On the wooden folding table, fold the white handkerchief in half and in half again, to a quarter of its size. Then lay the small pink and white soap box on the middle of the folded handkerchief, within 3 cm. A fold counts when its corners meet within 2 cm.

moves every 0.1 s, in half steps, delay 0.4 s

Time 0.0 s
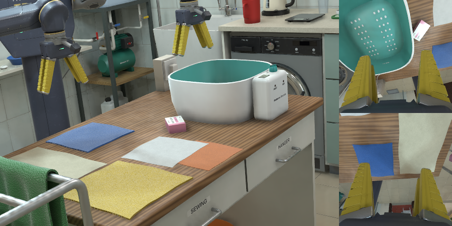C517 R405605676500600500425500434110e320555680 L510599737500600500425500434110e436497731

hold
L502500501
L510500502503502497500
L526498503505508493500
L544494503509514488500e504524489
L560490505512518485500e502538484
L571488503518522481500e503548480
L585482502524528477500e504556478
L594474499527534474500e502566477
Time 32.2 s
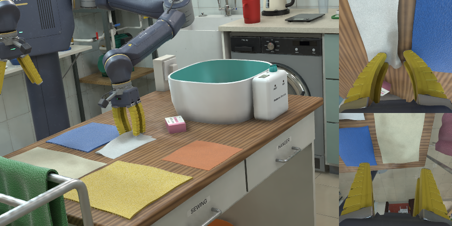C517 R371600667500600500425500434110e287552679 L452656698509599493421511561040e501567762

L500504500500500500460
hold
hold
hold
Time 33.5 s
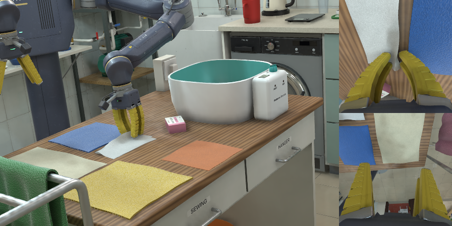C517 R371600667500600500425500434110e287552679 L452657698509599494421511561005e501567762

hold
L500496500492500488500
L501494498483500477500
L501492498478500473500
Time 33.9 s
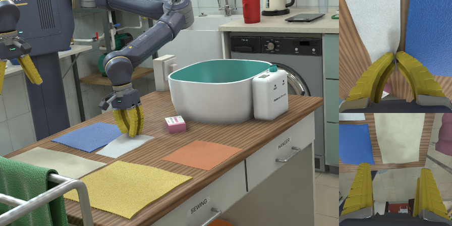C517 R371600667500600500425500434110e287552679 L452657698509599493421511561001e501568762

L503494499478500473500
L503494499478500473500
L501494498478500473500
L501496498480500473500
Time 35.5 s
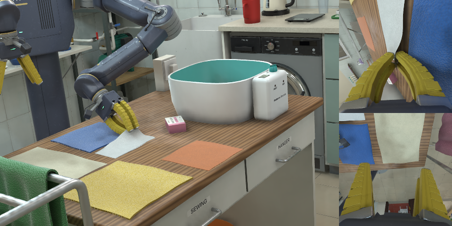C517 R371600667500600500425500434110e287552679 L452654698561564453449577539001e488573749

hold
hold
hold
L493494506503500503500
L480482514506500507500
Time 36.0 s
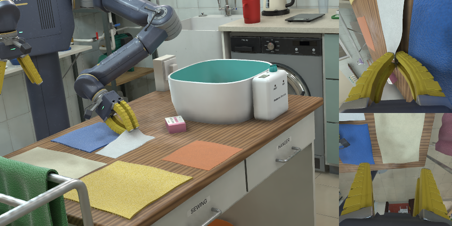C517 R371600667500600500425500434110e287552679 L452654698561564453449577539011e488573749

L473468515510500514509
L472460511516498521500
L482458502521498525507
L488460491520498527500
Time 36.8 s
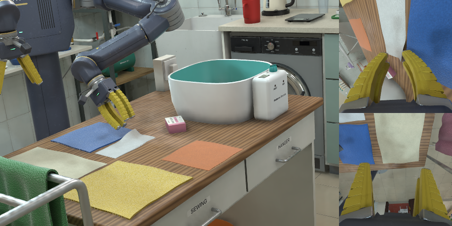C517 R371600667500600500425500434110e287552679 L446643700547581464436559549034e493563751

L507490477499450521506
L505490474497450520500
L505492474497450520505
L508492473497450520500
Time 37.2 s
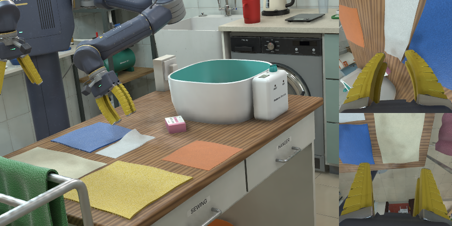C517 R371600667500600500425500434110e287552679 L447640696540589478415545527048e493559750

L508492473498450523506
L505492474498450523500
L505492474497452520506
L505492474497452520500
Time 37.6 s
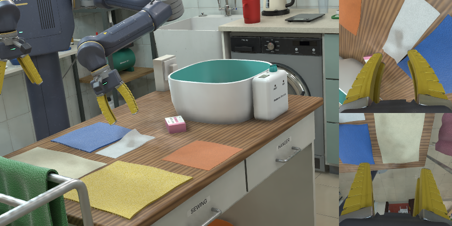C517 R371600667500600500425500434110e287552679 L448638690532594490405532492061e492557749

L508492473497450520506
L508492473497450520500
L506490472496450522506
L505492474496450522500
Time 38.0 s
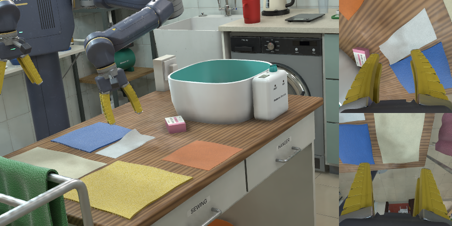C517 R371600667500600500425500434110e287552679 L449636685519598498411516457075e492556749

L505494481498462516500
L502496490499482508500
hold
L502502501
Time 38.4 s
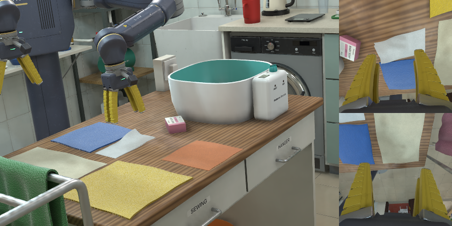C517 R371600667500600500425500434110e287552679 L451634679503600500432503427088e493556750

hold
hold
L493522502
L488544504
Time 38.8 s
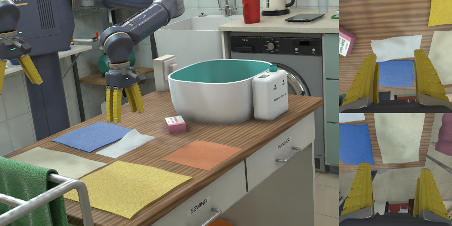C517 R371600667500600500425500434110e287552679 L451634678500600500438500422088e493556750

L483562506
L483564506
L485558505
L490546503
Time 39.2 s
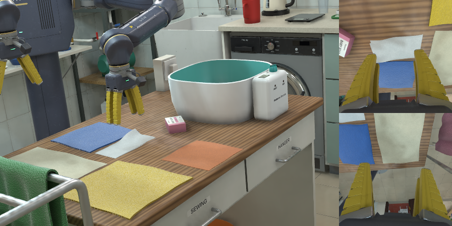C517 R371600667500600500425500434110e287552679 L450639678500600500438500422088e492559750

L496536500
L497532501
L500530500
L500528500
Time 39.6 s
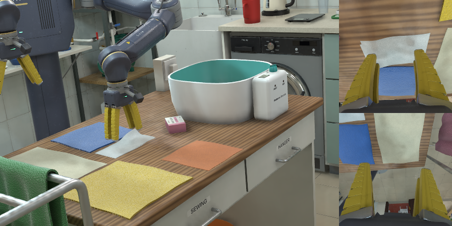C517 R371600667500600500425500434110e287552679 L447651679500600500438500422088e490567749

L498516499
hold
hold
L500504500500500500490
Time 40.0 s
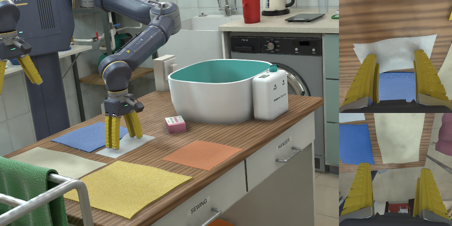C517 R371600667500600500425500434110e287552679 L447657679500600500438500422088e489571749

L500504500500500500490
L500504500500500500490
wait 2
L499504502500500500490
L499504502500500500490
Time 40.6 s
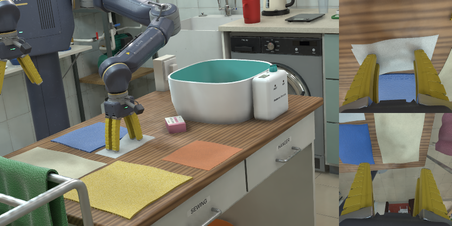C517 R371600667500600500425500434110e287552679 L447657679500600500438500422088e489571749

L499506502502500501490
L499506502502500501490
hold
L501506503500500500490
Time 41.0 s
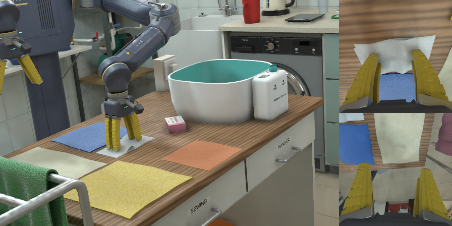C517 R371600667500600500425500434110e287552679 L446657679500600500438500422079e489571749

L502506501500500500490
L502506501502500501490
L500506500502500501490
L500506500500500500490
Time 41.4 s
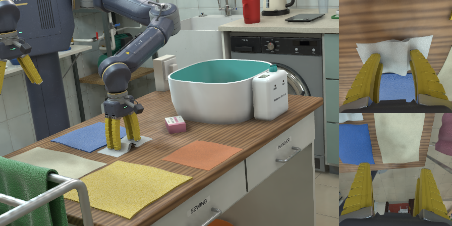C517 R371600667500600500425500434110e287552679 L446657679500600500438500422069e489571749

L499506502500500500490
L501506503500500500490
L501506503500500500490
L501506503500500500490
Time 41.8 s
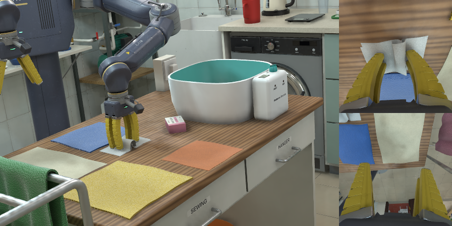C517 R371600667500600500425500434110e287552679 L446657679500600500438500422051e489571749

L500506500502500501490
L500504500502500501490
hold
hold
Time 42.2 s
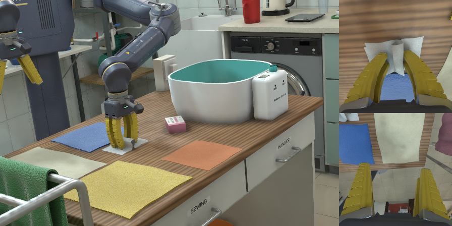C517 R371600667500600500425500434110e287552679 L446657679500600500438500422034e489571749

hold
hold
hold
hold
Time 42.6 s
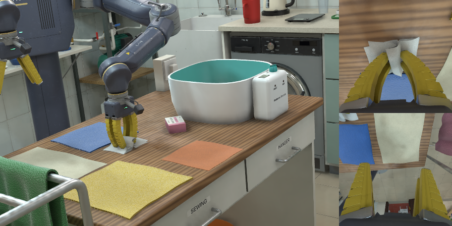C517 R371600667500600500425500434110e287552679 L446657679500600500437500422022e488571749

hold
L502492501
L505482498500500500533
L512476490
L516478487500500500540
L512486490500500500540
L505494498500500500540
L502500501500500500540
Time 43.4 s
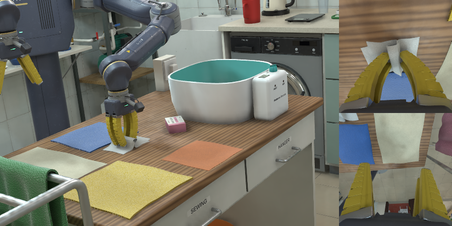C517 R371600667500600500425500434110e287552679 L448654678500600500437500422022e489569749

L500500500500500500531
hold
hold
hold
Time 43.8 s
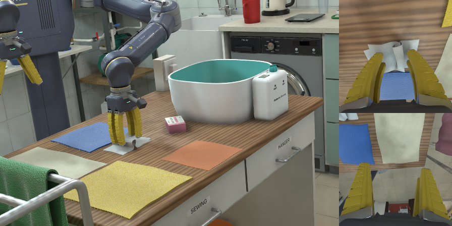C517 R371600667500600500425500434110e287552679 L449653677500600500437500422071e489568749

L501502503
L507504509
L513506516
L515508518
L510510512
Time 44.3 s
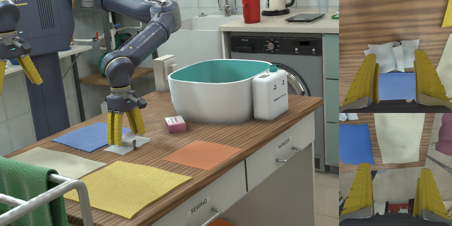C517 R371600667500600500425500434110e287552679 L449653677500600500437500422089e489568749

L504508506
hold
hold
hold
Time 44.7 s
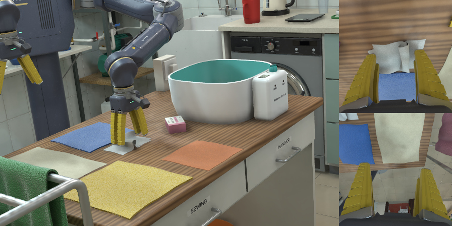C517 R371600667500600500425500434110e287552679 L452654680500600500437500422089e492569752

L493496495500496500488
L487494489500492500464
L488496491
hold
hold
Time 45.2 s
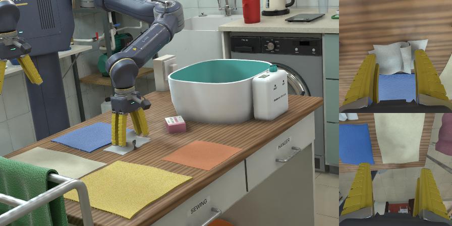C517 R371600667500600500425500434110e287552679 L452654680500600500438500421089e492569752

hold
hold
hold
hold
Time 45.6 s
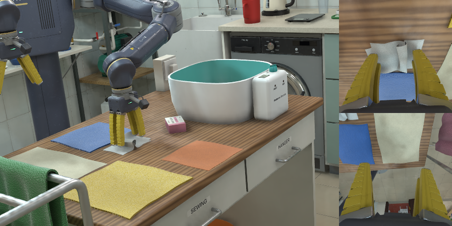C517 R371600667500600500425500434110e287552679 L450654679500600500440500420070e491569751

hold
L494506504
L488514508
L491518507
L497514503
L500508500
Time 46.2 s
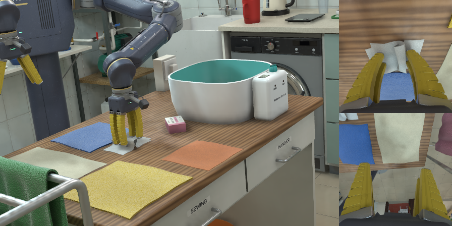C517 R371600667500600500425500434110e287552679 L450654679500600500440500420054e491569751

L500504500500500500497
L500504500500500500508
hold
L499504502500500500490
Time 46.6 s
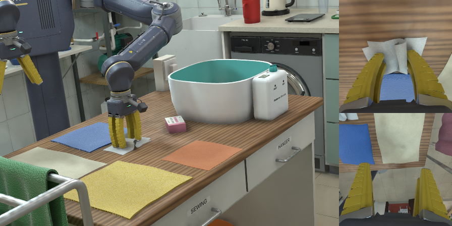C517 R371600667500600500425500434110e287552679 L448657680500600500440500420054e490571751

hold
hold
L500504500
L500504500500500500507
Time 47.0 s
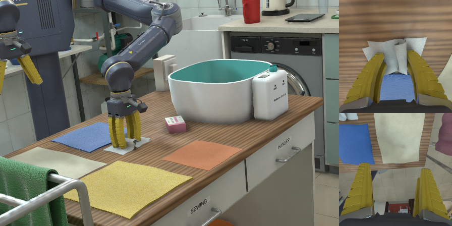C517 R371600667500600500425500434110e287552679 L448657680500600500440500420052e490571751

hold
hold
L500502500500500500522
hold
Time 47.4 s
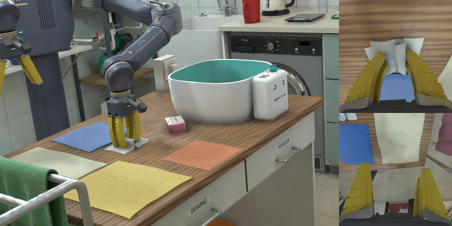C517 R371600667500600500425500434110e287552679 L448657680500600500440500420044e490571751

hold
hold
L502504501500500500516
hold
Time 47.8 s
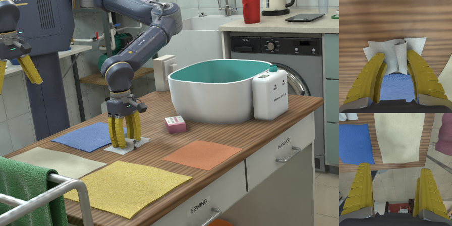C517 R371600667500600500425500434110e287552679 L448657680500600500440500420063e490571751

hold
hold
L500502500500500500512
hold
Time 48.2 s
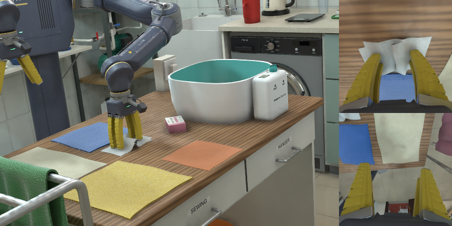C517 R371600667500600500425500434110e287552679 L448657680500600500440500420081e490571751

hold
hold
L502500501500500500509
L500502500
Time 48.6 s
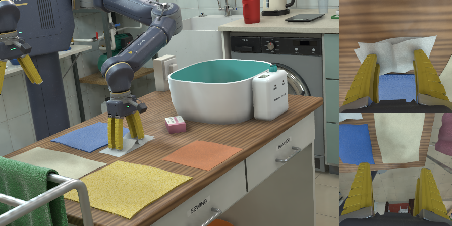C517 R371600667500600500425500434110e287552679 L448658680500600500440500420095e490571751

L500504500
L500504500
L500504500
L500504500
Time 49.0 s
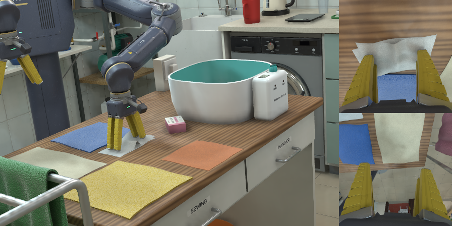C517 R371600667500600500425500434110e287552679 L448658680500600500440500420105e490571751

hold
hold
L505504491
L511504483
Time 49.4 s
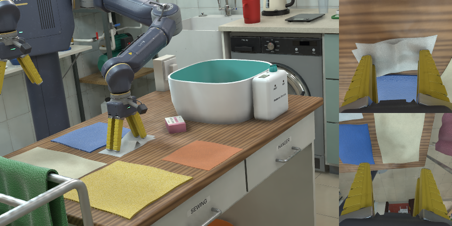C517 R371600667500600500425500434110e287552679 L448658680500600500440500420105e490571751

L512504479
L512502479
L509494486
L505486493
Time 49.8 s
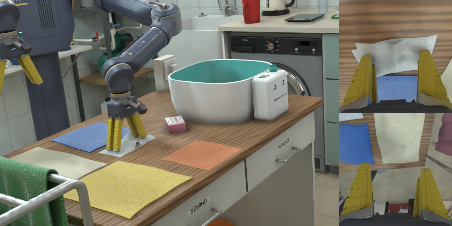C517 R371600667500600500425500434110e287552679 L449658679500600500440500420105e489572750

L511478493503500503500
L519474488504500506500
L528482483
L528494483
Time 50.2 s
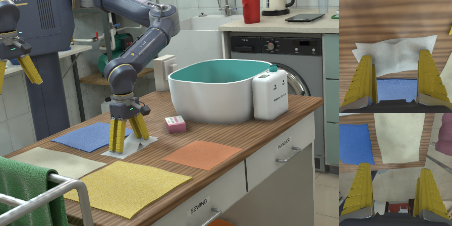C517 R371600667500600500425500434110e287552679 L451657676500600500440500420105e488571749

L517500489
L506500496
L500500500500500500500
L500500500500500500474
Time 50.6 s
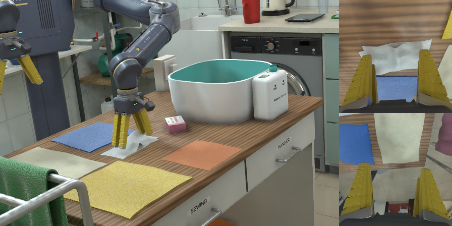C517 R371600667500600500425500434110e287552679 L456653673497600502440500420105e488570748

hold
L500500500
hold
hold
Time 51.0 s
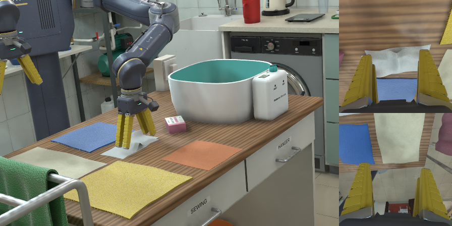C517 R371600667500600500425500434110e287552679 L457653672497600502440500420105e488570748

hold
hold
hold
L501508498
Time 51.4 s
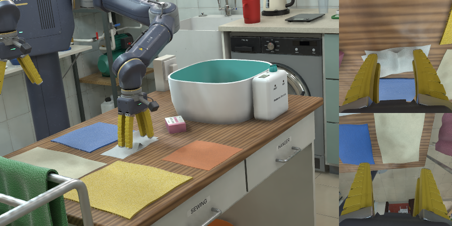C517 R371600667500600500425500434110e287552679 L457653672497600502440500420079e488570748

L503516497
L503520499
L503516499500500500511
L500510500
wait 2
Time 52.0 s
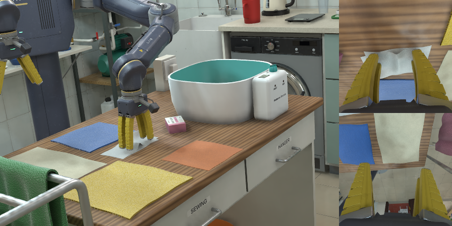C517 R371600667500600500425500434110e287552679 L457656672497600502440500420079e487571748

hold
hold
L500500500500500500510
L502502505
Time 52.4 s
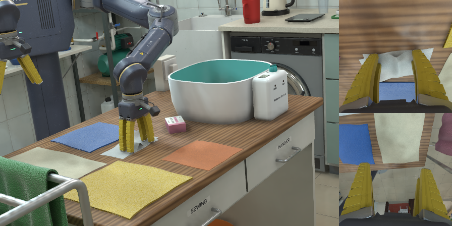C517 R371600667500600500425500434110e287552679 L457657672497600502440500420082e487572748

L507504509
L510504512
L509504510
hold
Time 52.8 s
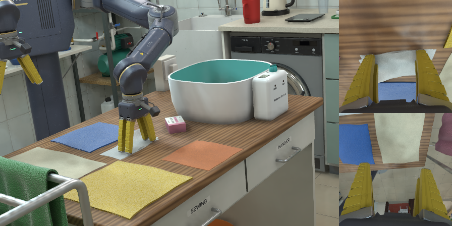C517 R371600667500600500425500434110e287552679 L457657672497600502440500420101e487572748

L501502503
hold
hold
L500488500
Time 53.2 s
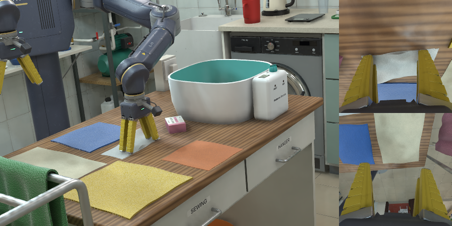C517 R371600667500600500425500434110e287552679 L459658674497600502440500420101e489572750

L499472504
L492460516499500497500
L483462534496502494478
L474476548493502491500
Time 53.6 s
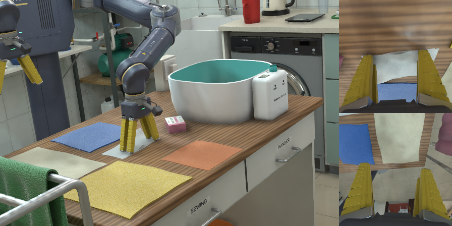C517 R371600667500600500425500434110e287552679 L459657674497600502440500420101e489572750

L470492553493502491500
L478498535
hold
L500500500
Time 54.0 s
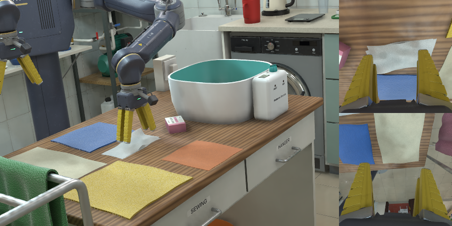C517 R371600667500600500425500434110e287552679 L456650680501600499439500420101e495566754

L500502500500500500500
hold
L500500500
L500500500
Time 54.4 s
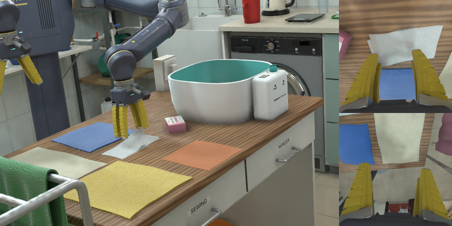C517 R371600667500600500425500434110e287552679 L453650685504600497439500421080e496566756

L492506505
L484512513
L484518513
L488520510
L491522507
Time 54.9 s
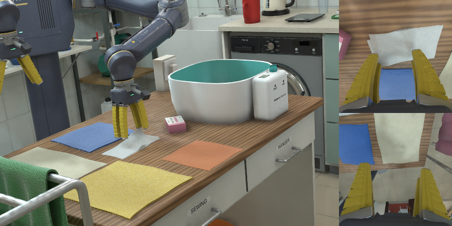C517 R371600667500600500425500434110e287552679 L453650685504600496439500421080e496566756

L493522506
L497518503
L498510499
L501504498
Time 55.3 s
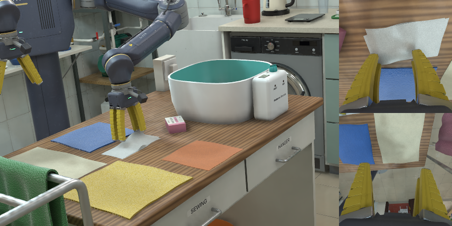C517 R371600667500600500425500434110e287552679 L450654688504600496439500421080e496568756

hold
hold
L500488500
L501474498
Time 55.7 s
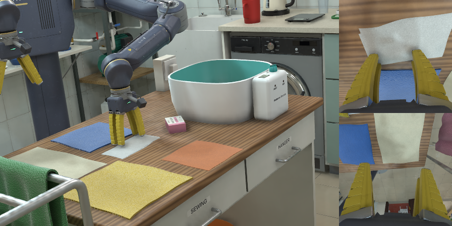C517 R371600667500600500425500434110e287552679 L449657688504600497439500421080e495570756

L504466482501498503500
L511468464505494504500
L518478447505494504500
L519490443504496506500
